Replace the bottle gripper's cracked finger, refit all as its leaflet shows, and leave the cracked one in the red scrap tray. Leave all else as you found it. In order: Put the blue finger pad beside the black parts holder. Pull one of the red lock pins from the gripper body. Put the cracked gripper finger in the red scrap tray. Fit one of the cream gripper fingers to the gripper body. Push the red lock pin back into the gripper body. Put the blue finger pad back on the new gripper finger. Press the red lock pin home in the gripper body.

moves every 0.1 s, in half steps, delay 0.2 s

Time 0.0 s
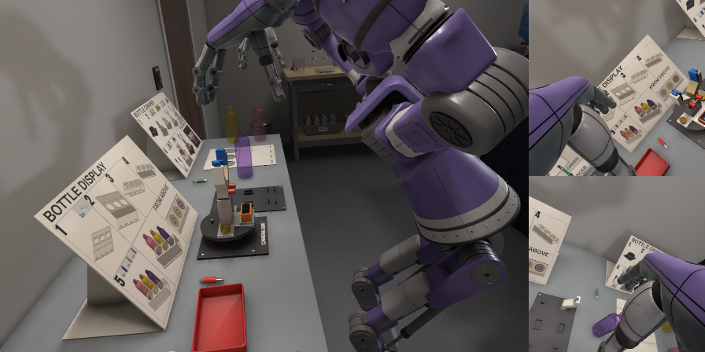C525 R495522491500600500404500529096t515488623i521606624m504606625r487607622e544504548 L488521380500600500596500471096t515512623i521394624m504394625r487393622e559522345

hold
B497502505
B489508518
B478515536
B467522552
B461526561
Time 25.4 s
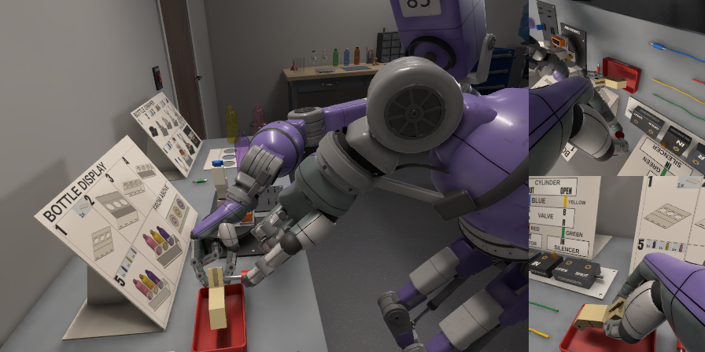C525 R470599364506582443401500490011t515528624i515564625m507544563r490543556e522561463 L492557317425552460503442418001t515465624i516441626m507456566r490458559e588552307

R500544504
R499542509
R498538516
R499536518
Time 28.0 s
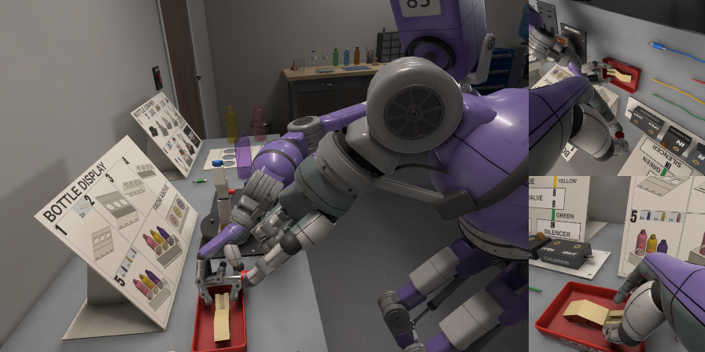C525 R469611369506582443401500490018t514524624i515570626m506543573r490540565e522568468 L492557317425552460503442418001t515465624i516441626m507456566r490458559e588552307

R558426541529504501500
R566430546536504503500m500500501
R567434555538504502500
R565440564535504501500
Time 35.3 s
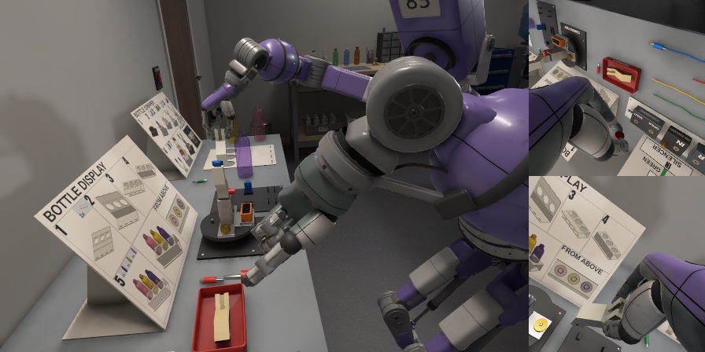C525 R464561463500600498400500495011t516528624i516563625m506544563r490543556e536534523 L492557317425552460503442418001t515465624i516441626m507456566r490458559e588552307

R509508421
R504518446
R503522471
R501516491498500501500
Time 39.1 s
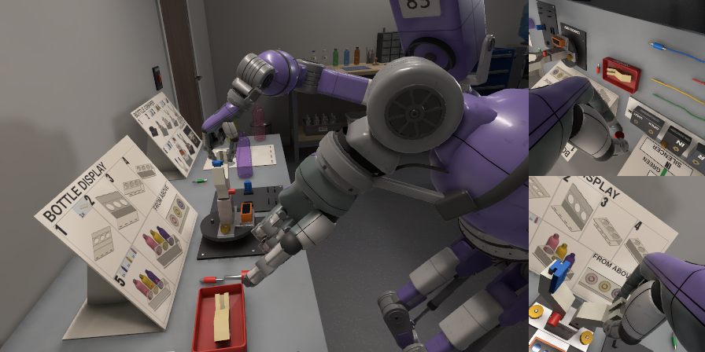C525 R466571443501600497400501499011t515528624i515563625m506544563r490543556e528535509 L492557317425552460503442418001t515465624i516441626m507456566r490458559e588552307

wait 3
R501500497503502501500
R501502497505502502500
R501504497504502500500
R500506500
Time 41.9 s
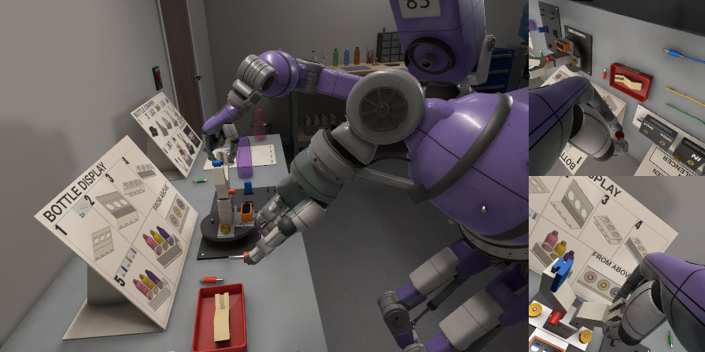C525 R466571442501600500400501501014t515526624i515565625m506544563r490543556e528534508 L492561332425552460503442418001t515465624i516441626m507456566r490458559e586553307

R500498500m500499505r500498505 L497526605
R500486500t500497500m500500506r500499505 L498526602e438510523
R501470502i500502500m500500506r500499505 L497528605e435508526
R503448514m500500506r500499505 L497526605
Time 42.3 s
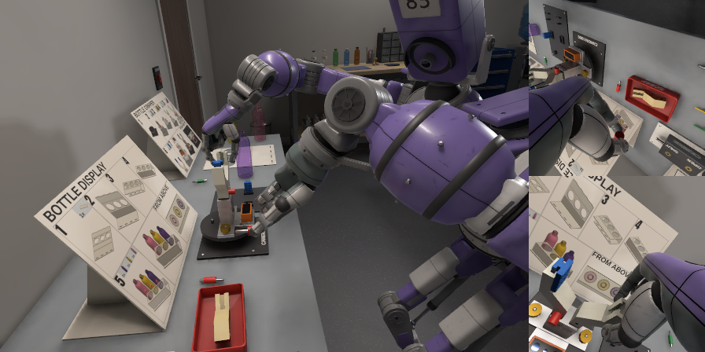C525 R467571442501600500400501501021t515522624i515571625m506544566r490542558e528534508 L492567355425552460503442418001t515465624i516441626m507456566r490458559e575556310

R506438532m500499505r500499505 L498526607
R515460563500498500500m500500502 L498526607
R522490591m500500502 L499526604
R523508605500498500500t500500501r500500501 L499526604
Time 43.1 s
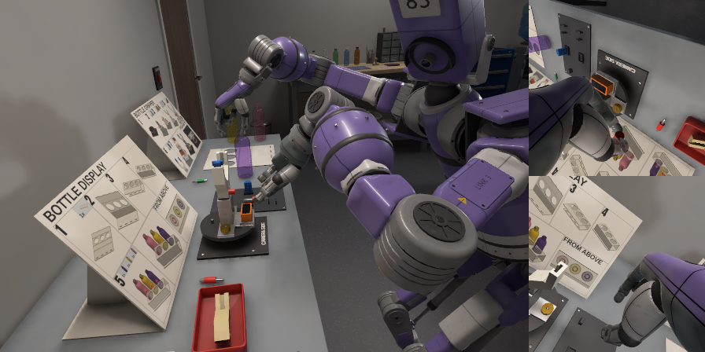C525 R473563469500600500400500498022t515521625i515572625m507543574r490540566e539534527 L491578401425552460503442418001t515465624i516441626m507456566r490458559e543562333

R511584558500500500500 L496526603r500500499
R507598543 L492526598t501493498
R504600531 L486522588t501492498m500499499
R502600525e521532520 L472516563t502490497i502509497m500499498r500499499
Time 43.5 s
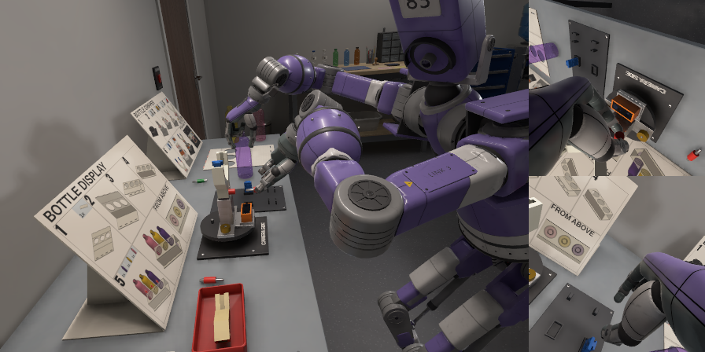C525 R476579485500600500400500498022t515521625i515572625m507543574r490540566e549543540 L490584424425552460503442419001t515466624i516442625m507456566r490458558e530563352

R502588521 L458510534t502489497i502510497r500499498
R502566514500502500500 L458504515t502488496i502511496
R502542510 L467500503t501487496i501513495m500500499
R502520504 L482500499t501489497i501511496
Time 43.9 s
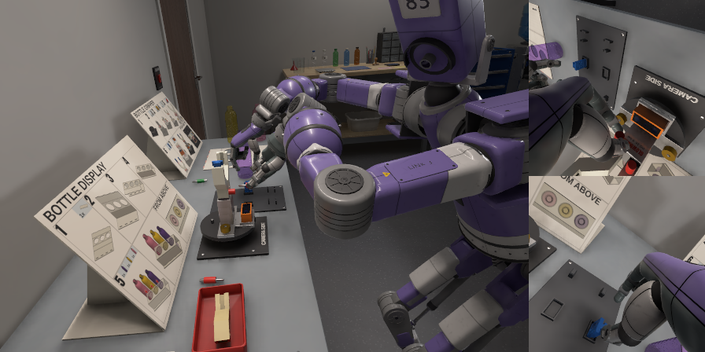C525 R477599490500600500400500498022t515521625i515572625m507543574r490540566e554551545 L483587436425552460503442419001t515465624i516442625m507455564r490457557e526564366

R501506502 Lt501493498i501507498
L500500500t501494499i501505499m500500501r500500501
Lr500501501
Li501506498m500500502r500501502
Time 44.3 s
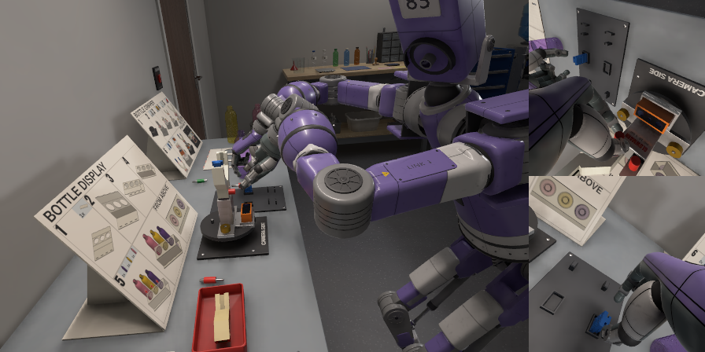C525 R477603491500600500400500499022t515521625i515572625m507543574r490540566e555553545 L480587436425552460503442418002t515465624i516442625m507455563r490457556e526564367

L496500500
L492500497
L490502497
L488502498
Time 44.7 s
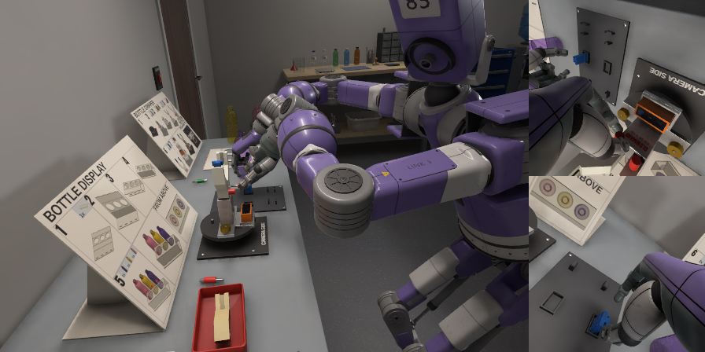C525 R477603491500600500400500499022t515521625i515572625m507543574r490540566e555553545 L479587436425552460503442418002t516465625i516441625m507455565r490458558e526564367

L489500500
L489498500
L489500500
L489500500
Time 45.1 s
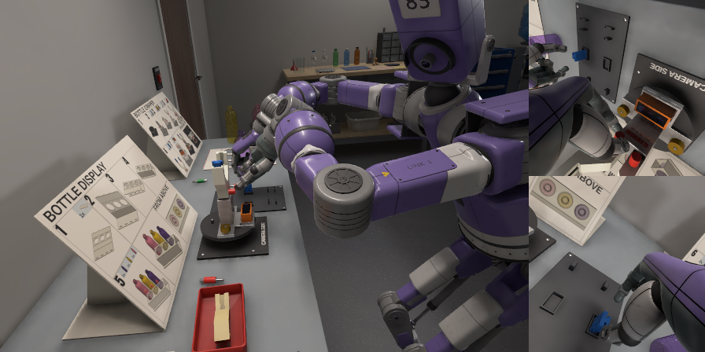C525 R477603491500600500400500499022t515521625i515572625m507543574r490540566e555553545 L477587435425552460503442418002t516465625i516441625m507455565r490458558e526564367

L489500500
L491500499
L489500500
L489500500
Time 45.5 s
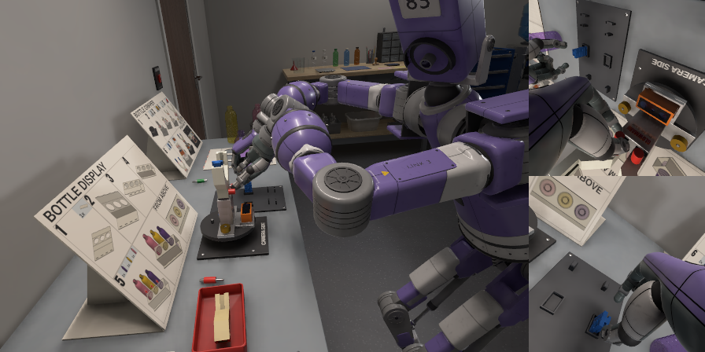C525 R477603491500600500400500499022t515521625i515572625m507543574r490540566e555553545 L475587435425552460503442418002t516465625i516441625m507455565r490458558e525564367

hold
L500500500t499493497
Lt499492497i501507498
hold
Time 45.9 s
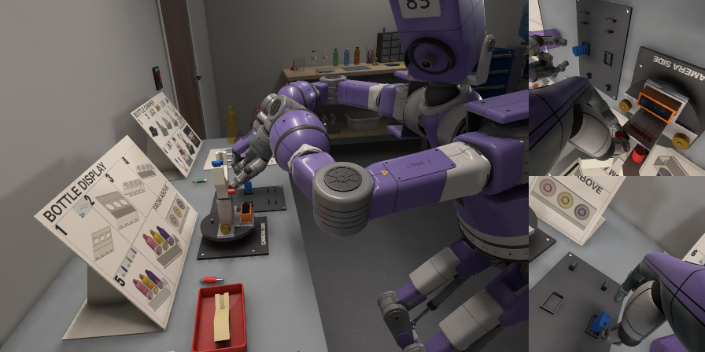C525 R477603491500600500400500499022t515521625i515572625m507543574r490540566e555553545 L473587435425552460503442418002t516465625i516442625m507455565r490458558e525564368

Lr500500499
Lt500493498m499500499
hold
Lt500494499i501506499
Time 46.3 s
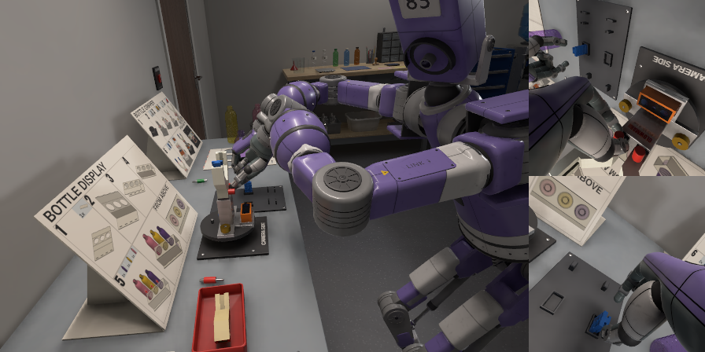C525 R477603491500600500400500499022t515521625i515572625m507543574r490540566e555553545 L473587435425552460503442418002t515465624i516442625m507455565r490458557e525564367

R500502500 L499502498t500496499i500504499
R500512500 Lt500499500i500501500
R498522501500502500500 L502500499t500501500i500499500m501500501
R498524501 Lt500501500i500498500
R497524499500502500500 L500500500t500502499i500498499
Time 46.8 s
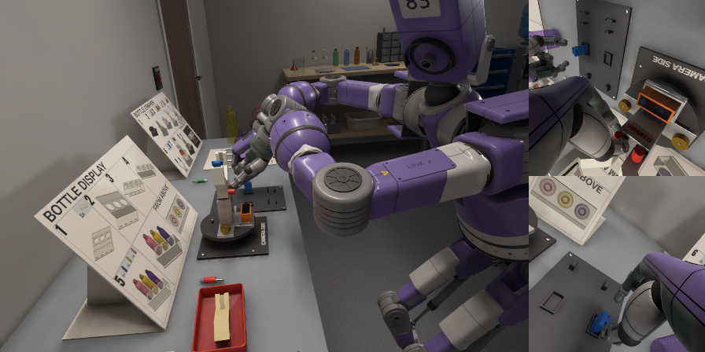C525 R477604491500600500400500499022t515521625i515572625m507543574r490540566e555553545 L474587435425552460503442418002t515466625i516441625m506455564r490458557e525564367

R500522500 Lt500502499i499497499
R500518500 Lt500504500i499496500
R500516500 Lt500504500m499501503r500501503
R500512500 Lm499501505r500501505
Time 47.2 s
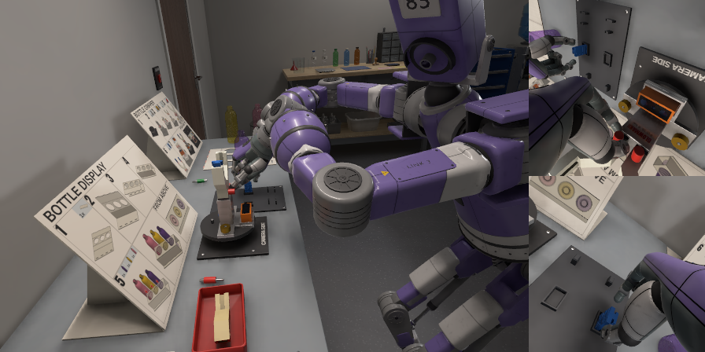C525 R476609491500600500400500500022t515521625i515572625m507543574r490540566e554555545 L474587435425552460503442418005t515468624i516439625m507455565r490458557e525564367

Li500499500m499500504r500501506
Li500498500m500499503r500501505
Lm500500502
Lm500500502
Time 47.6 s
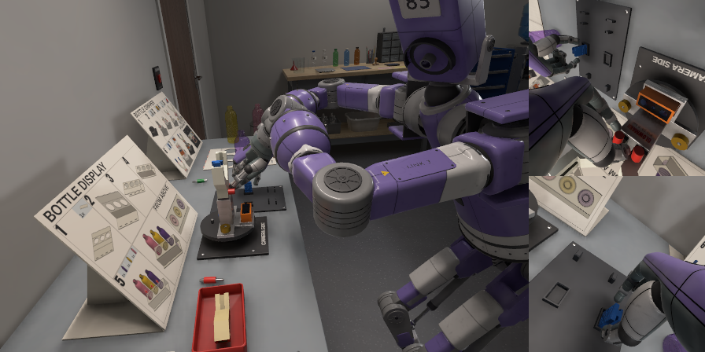C525 R476611491500600500400500500022t515521625i515572625m507543574r490540566e554556545 L474587435425552460503442418010t515471624i515436625m506456569r490459562e525564367

Rt500505500i500497500 Lm500500502r500500501
Rt500506500i500496500 Lm500500502r500500501
Rt500506500i500496500 Lm500500502r500500501
Rt500506500i500496500 Lm500500502
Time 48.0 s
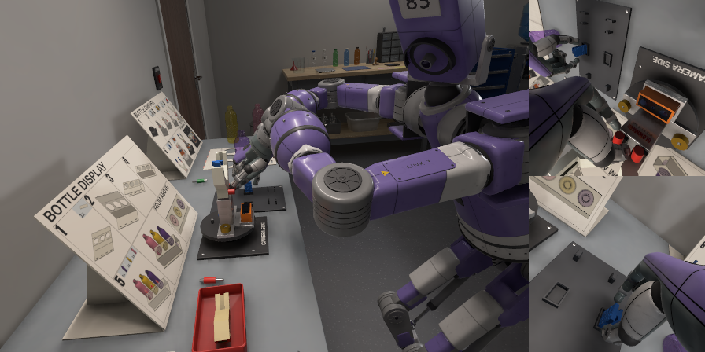C525 R476611491500600500400500500021t515522625i515572625m507543574r490540566e554556545 L474587435425552460503442418011t515471624i515434625m506456571r490460565e525564367

Rt500505500i500496500
Rt500505500i500495500 Lm500500501
Rt500501500i500495500
Rt500506498i500495499
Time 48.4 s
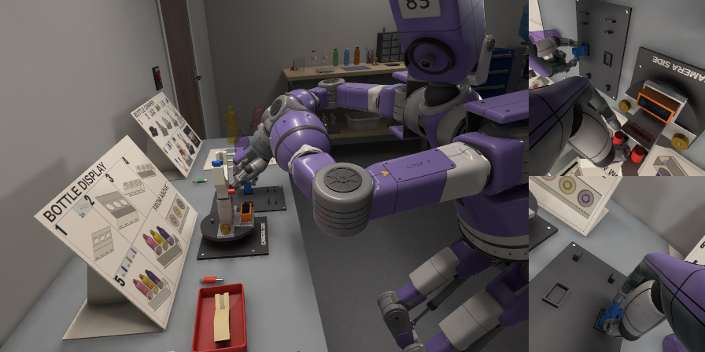C525 R476611491500600500400500500011t515529625i515567625m507543574r490540566e554556545 L474587435425552460503442418011t515471624i515434625m506456574r490460566e525564367

Rt501513496i501490497m500500497r500500497
Rt502519493i503484494
Rt502517494m500500497r500500497
Rt501518495i502483495m500500497r500500497
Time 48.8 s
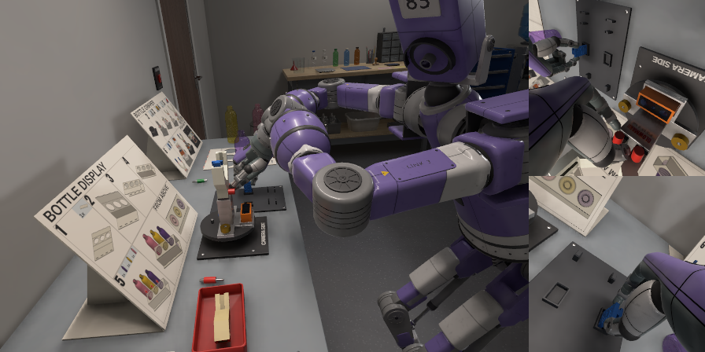C525 R476611491500600500400500500008t515531624i515565625m507544573r490541565e554556545 L474587435425552460503442418011t515471624i515434625m506456574r490460566e525564367

Rt501517495i502483495m500500497
Rm500500497r500500497
hold
Rm500500497r500501497 L504500500
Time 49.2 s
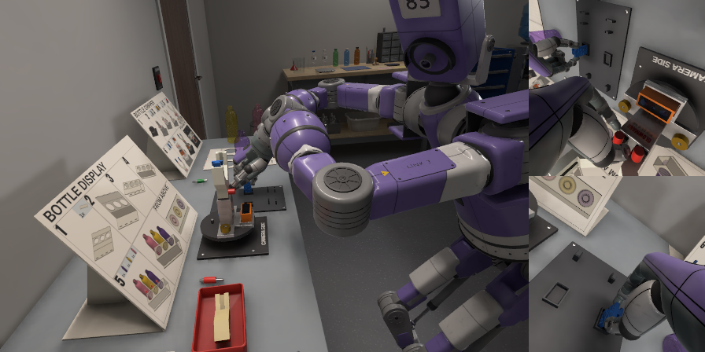C525 R476611491500600500400500500008t515532624i515565625m507544569r490541561e554556545 L474587435425552460503442418011t515471624i515434625m506456574r490460566e525564367

L513500501
R500498500 L528500499
R502488499m500500497r500501498 L543500500
R504474500 L553498492504500498500
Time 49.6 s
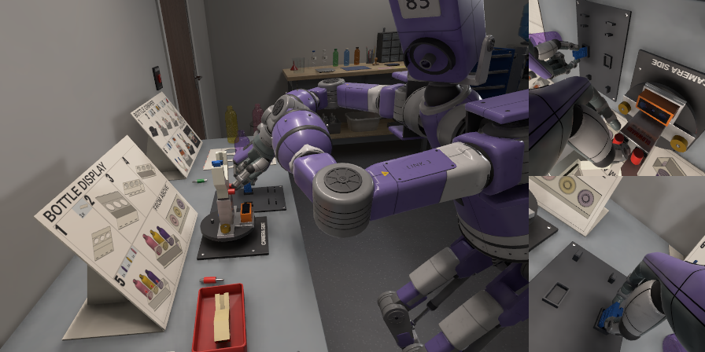C525 R476611491500600500400500500008t515532624i516565625m507544566r490541558e554556545 L476587435425552460503442418011t515471624i515434625m506456574r490460566e525564367

R503458501 L552492464512498497500
R501442497t502517494m500501499r500501499 L542486433517498495500
R498420490 L528482409524498495500
R496406484 L517480398527496493500
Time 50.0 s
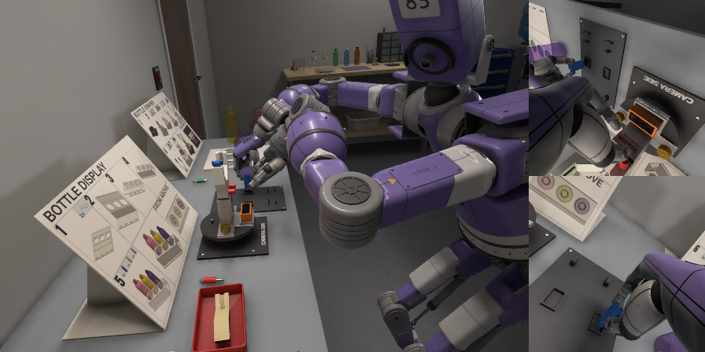C525 R477606491500600500400500500008t515532624i516565625m507544564r490542556e555554545 L485586432425554462503446416011t515471624i515434625m506456574r490460566e527566361

R494398481 L514480395527496493500
R494396481499500498500e481454480 L511480399527498493500
R495396476e479450476 L510480397527498493500
R493394473498498501500e478452472 L511478394527498493500e602490407
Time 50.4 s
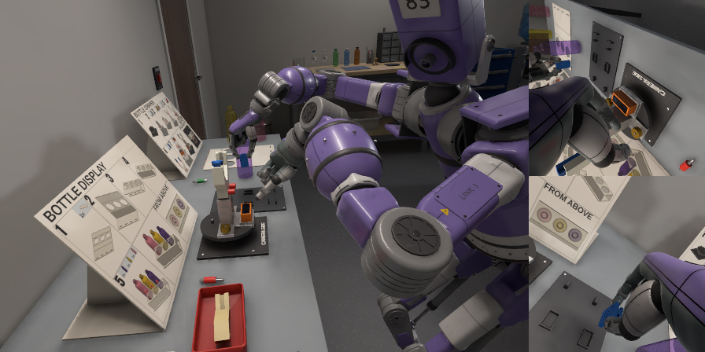C525 R476584488500600500400500500008t515532624i516566625m507545563r490543556e552548543 L491582409428565474502465406011t515472624i515434625m506456574r490460566e540569338

R492404464 L511482405526498494500
R489414453 L508482419522496495500
R485432437 L506488439516498496500
R484450424 L502494462510500498500
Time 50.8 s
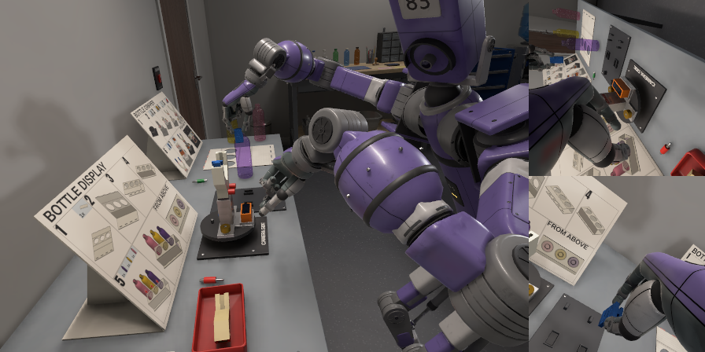C525 R475562481500600499400500499008t515532624i516566625m507545563r490543556e547538537 L494578388432572487502484401011t515472624i515434625m506456574r490460566e561568318

R484470418500500500500 L500498483
R482484414 L500500496502498499500
R482494414
R482498412
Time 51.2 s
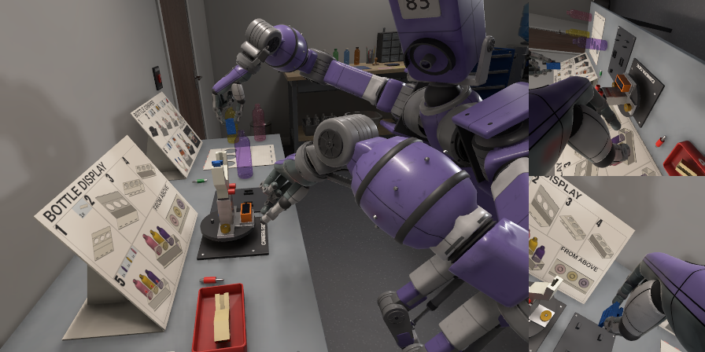C525 R471552464501600499400501499008t515532624i516566625m507545563r490543556e538530524 L494577382433574491503491400011t515472624i515434625m506456574r490460566e571566313

R482500414e474482431
R487504425
R493514451
R495522478
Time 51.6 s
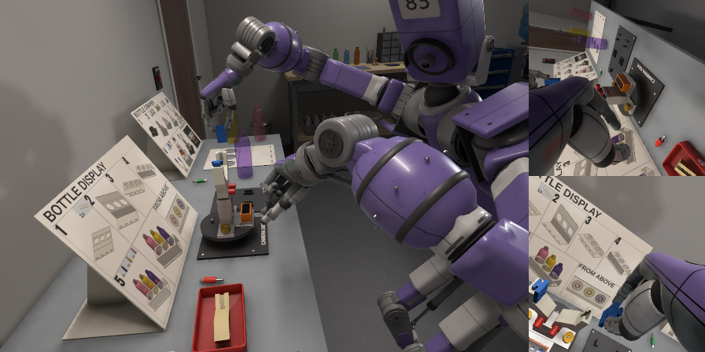C525 R467552445501600499400501499008t515532624i516566625m507545563r490543556e531527509 L494577382433574491504491400011t515472624i515434625m506456574r490460566e571566313

R498514494
R499504498t503516495i502482494
hold
hold
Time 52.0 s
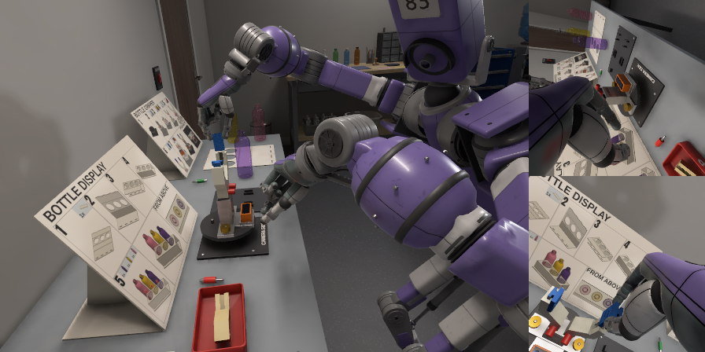C525 R466555441500600499400500499008t515532624i516566625m507545563r490543556e529527504 L494577382433574491504491400011t515472624i515434625m506456574r490460566e571566313

R501500502498498501500
R501504502496496500500
R501508502496496500500
R501512502
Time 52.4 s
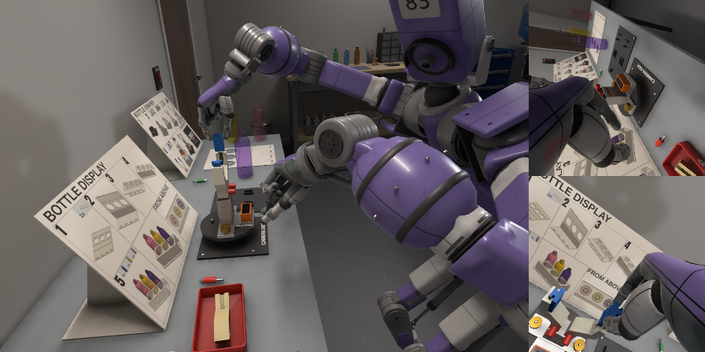C525 R466555440500600498400500499008t516532624i515565625m507545563r490543556e529527504 L494577382433574491504491400011t515472624i515434625m506456574r490460566e571566313

R500510500
R500510500t500517495
R500512500
R500500500
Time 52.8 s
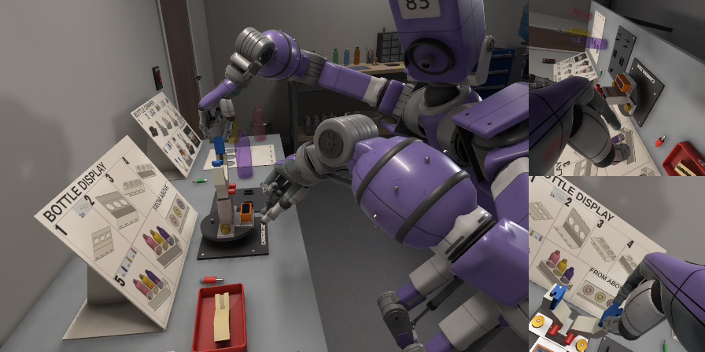C525 R467557441500600496400500497008t517532624i515565625m507545563r490543556e529529506 L494577382433574491504491400011t515472624i515434625m506456574r490460566e571566313

hold
R500494500
hold
hold
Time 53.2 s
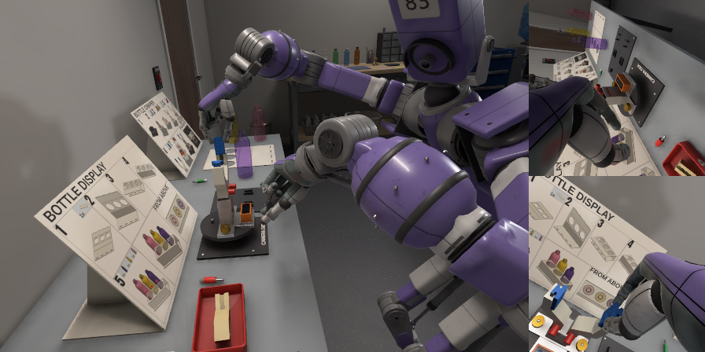C525 R467557441500600496400500497008t515532625i515565625m507545563r490543556e529529506 L494577382433574491504491400011t515472624i515434625m506456574r490460566e571566313

hold
R498496501
R496494502
R498494501500498500500
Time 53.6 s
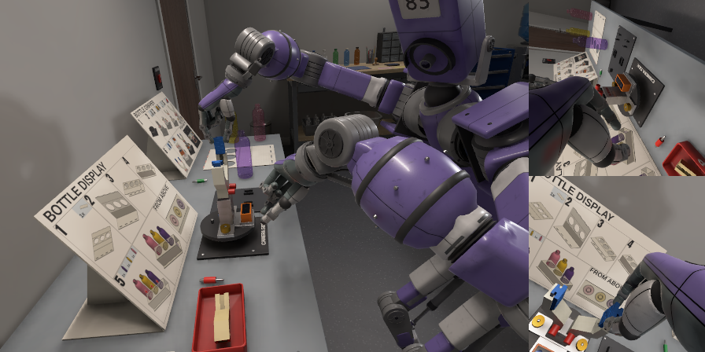C525 R467557441500600496400500497008t515532625i515565625m507545563r490543556e529529506 L494577382433574491504491400011t515472624i515434625m506456574r490460566e571566313

hold
hold
hold
R500504500
R500508500
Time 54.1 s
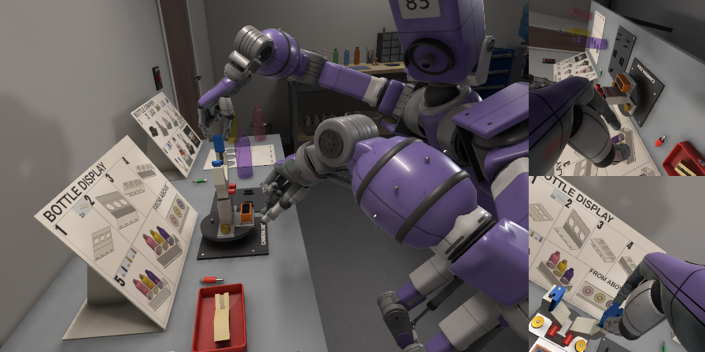C525 R466556441500600496400500496008t515532625i515565625m507545563r490543556e529528506 L494577382433574491504491400011t515472624i515434625m506456574r490460566e571566313

R500510500
R500510500
R500510500
R500512500
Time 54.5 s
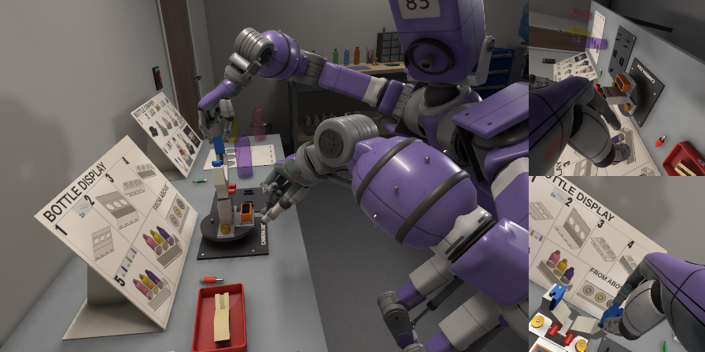C525 R466557441500600496400500496008t515531625i515565625m507545563r490543556e529529506 L494577382433574491504491400011t515472624i515434625m506456574r490460566e571566313

R500512500
R501510497
R501510497
R502510499
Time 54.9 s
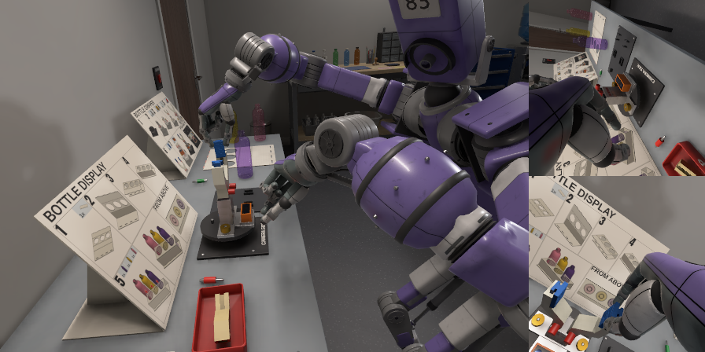C525 R466559441500600496400500496008t515531625i515565625m507545563r490543556e529530507 L494577382433574491504491400011t515472624i515434625m506456574r490460566e571566313

R500512500
R500512500
R500510500
R500510500
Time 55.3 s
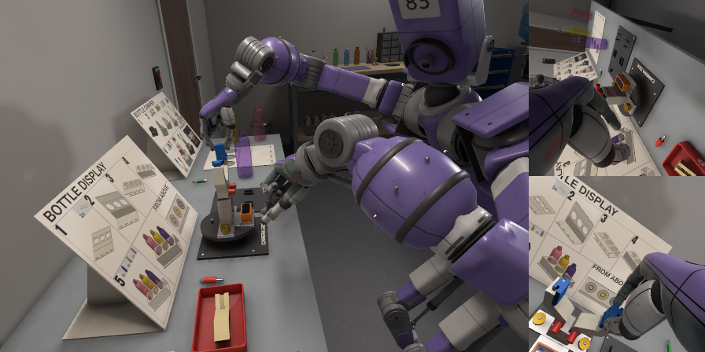C525 R466562441500600496400500496008t515531625i515565625m507545563r490543556e529531507 L494577382433574491504491400011t515472624i515434625m506456574r490460566e571566313

R502510499
R503510501
R501508502
R500504500
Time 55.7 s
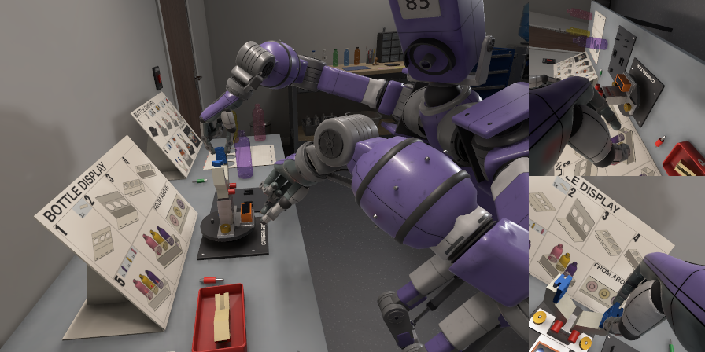C525 R467564440500600496400500496008t515531625i515565625m507545563r490543556e528532507 L494577382433574491504491400011t515472624i515434625m506456574r490460566e571566313

hold
hold
hold
Rt501512496i502489497
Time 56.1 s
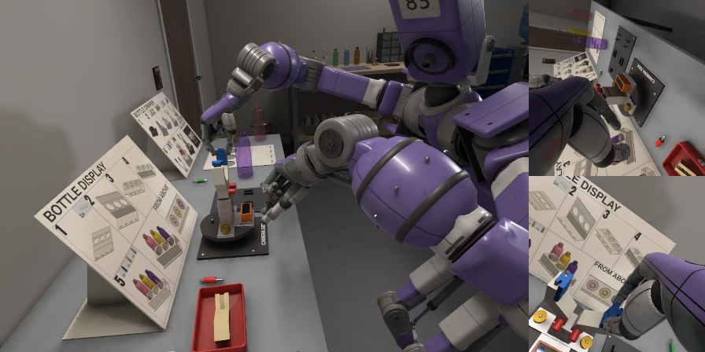C525 R467565441500600496400500496008t515531625i515564625m507545563r490543556e528533508 L494577382433574491504491400011t515472624i515434625m506456574r490460566e571566313

R500502500t500503499i500497499
Rt500499500i500501500
Rt500499500i500502500
Rt500499500i500502500
Rt500498500i500502500
Rt500491499i500507500m500499503r500499502
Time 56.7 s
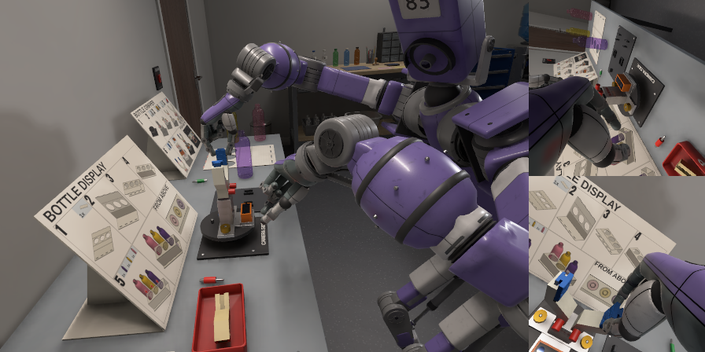C525 R467565440500600496400500496011t515529625i515566625m507545563r490543556e528533508 L494577382433574491504491400011t515472624i515434625m506456574r490460566e571566313

Rm500500506r500498506
Rt500494500i500504501m500500506r500497507
Ri500500501m499500506r500498506
R500496500i500499500m499499505r500499505
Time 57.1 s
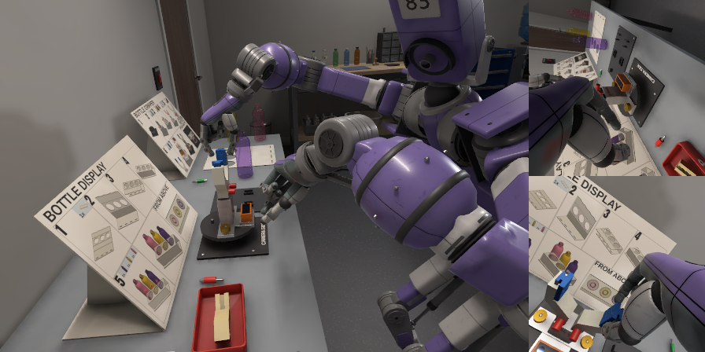C525 R467565441500600496400500496018t515525624i515571625m507544564r490543557e528533508 L494577382433574491504491400011t515472624i515434625m506456574r490460566e571566313

R500484500t500501500m500499504
R503468501m500500502
R509452507m500500502
R522444517
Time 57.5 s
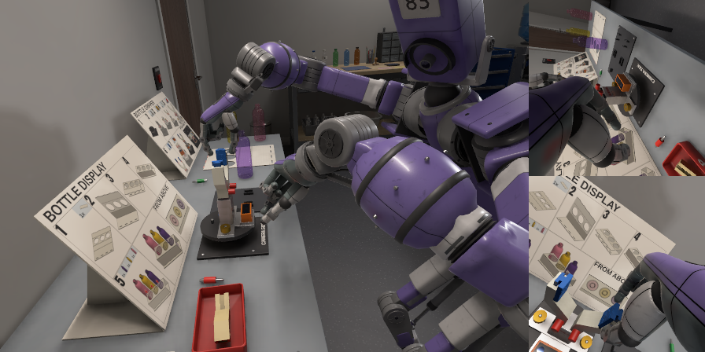C525 R467564441500600496400500496022t515521625i515573625m506543572r490540565e528532508 L494577382433574491504491400011t515472624i515434625m506456574r490460566e571566313

R545452536502502499500
R562464551504502500500
R563474550504502500500
R557478544
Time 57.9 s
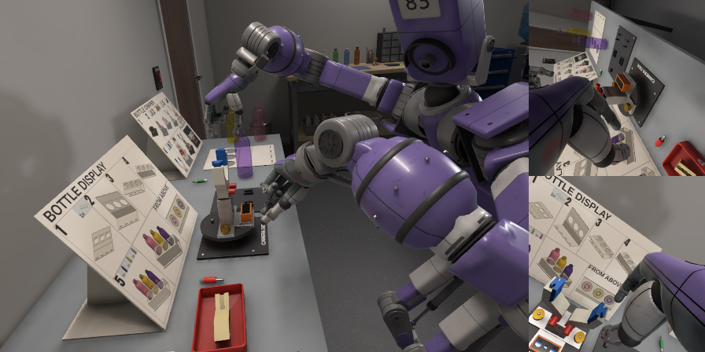C525 R472553445500600497400500497022t515521625i515573625m506543574r490540566e532527511 L494577382433574491503491400011t515472624i515434625m506456574r490460566e571566313

R541486531504500498500
R523492519
R509496507
hold
